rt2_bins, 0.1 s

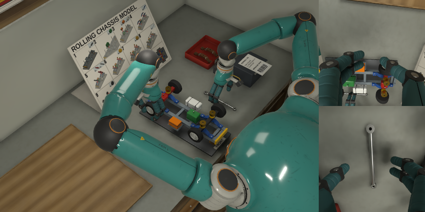R 400 -235 36, 0 0 -100, -5 100 0, 78, tips 0 -53 145, 12 43 144, -12 42 144. L 462 103 172, 0 0 -100, 100 8 0, 30, tips 0 24 145, 12 -22 146, -12 -23 147. Base. Camera -257 808 1315, 46 -49 -74, -73 -68 -1

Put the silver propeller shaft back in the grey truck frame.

0 128 128 127 128 128 128 135 128 130 127 128 125 125 128 125 126 128 128 128 128 128 128 196 128 128 128 128 128 128 128 128 128 128 128 128
